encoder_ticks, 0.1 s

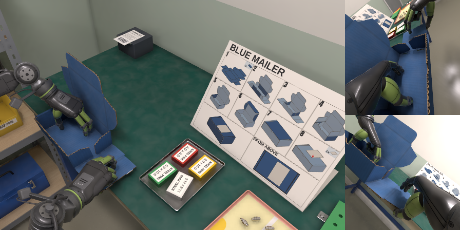R joints 5 47 -46 124 -31 -57 77, 443 -196 824, 54 0 -84, 84 0 54, 58, tips 16 10 125, 24 82 125, 6 82 125, -10 40 66, -21 39 59. L joints 51 10 -44 62 66 -71 -48, 558 10 817, 1 0 -100, -23 97 -1, 72, tips 15 -2 125, 24 -90 125, 6 -88 125, -10 -40 66, -21 -39 59. Torso joints 413. Base. Camera 106 -575 1506, 65 32 -69, 44 -90 0
2104,2586,1526,3463,1694,1396,2920,58,16,10,125,24,82,125,6,82,125,-10,40,66,-21,39,59,2633,2162,1543,2751,2795,1237,1505,72,15,-2,125,24,-90,125,6,-88,125,-10,-40,66,-21,-39,59,413,0,0,2048

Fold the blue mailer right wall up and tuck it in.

2190,2646,1520,3523,1879,1392,2832,56,15,11,125,24,83,125,6,82,125,-10,40,66,-21,39,59,2621,2157,1541,2721,2797,1249,1481,71,15,-8,125,24,-89,126,5,-99,127,-10,-40,66,-21,-39,59,412,0,0,2048
